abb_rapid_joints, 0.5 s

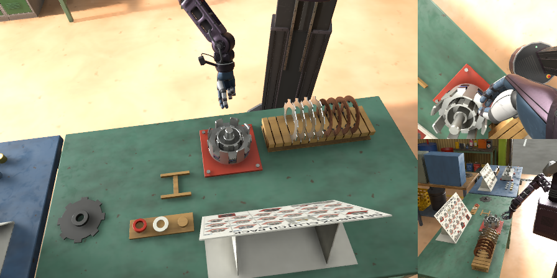R joints 96 63 -137 117 39 -36 -117, 470 -251 134, 85 28 -44, -41 -16 -90, 7, tips 13 30 104, 20 49 105, 6 50 106, -8 34 51, -18 33 46. Torso joints 803. Base. Camera 1153 -117 912, -56 -17 -81, -20 98 -6
MoveAbsJ [96.1,62.7,-137.2,116.6,39.5,-36.2,-116.6], vmax, fine, tool0;
g_MoveTo 6.6;
Set_thumb [12.6,29.9,104.3];
Set_index [20.2,48.7,105.2];
Set_middle [5.9,49.5,105.6];
Set_ring [-8.2,34.2,51.5];
Set_little [-18.4,33.3,46.1];
Set_torso [802.9];
Set_base [0.0,0.0,0.0];

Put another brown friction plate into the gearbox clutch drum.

MoveAbsJ [97.1,62.4,-137.6,116.8,41.9,-36.3,-117.6], vmax, fine, tool0;
g_MoveTo 9.0;
Set_thumb [12.6,27.7,104.3];
Set_index [20.1,50.7,105.2];
Set_middle [5.7,51.4,105.6];
Set_ring [-8.2,34.4,55.2];
Set_little [-17.9,33.4,48.5];
Set_base [0.1,-0.1,0.0];
